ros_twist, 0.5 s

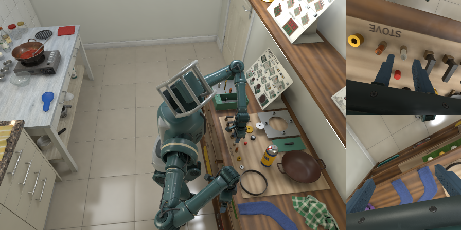R 271 -366 297, 0 0 -100, 0 100 0, 110. L 369 134 87, 0 0 -100, -26 97 0, 34. Base. Camera 139 -852 1390, -12 65 -75, 99 16 -1

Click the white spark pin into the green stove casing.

right_twist: {linear: {x: 0.000, y: 0.000, z: 0.000}, angular: {x: 0.00, y: 0.00, z: 0.00}}
right_gripper: {position: 0.110}
left_twist: {linear: {x: -0.004, y: 0.001, z: -0.041}, angular: {x: 0.00, y: 0.00, z: 0.00}}
left_gripper: {position: 0.034}
cmd_vel: {linear: {x: 0.000, y: 0.000}, angular: {z: 0.000}}
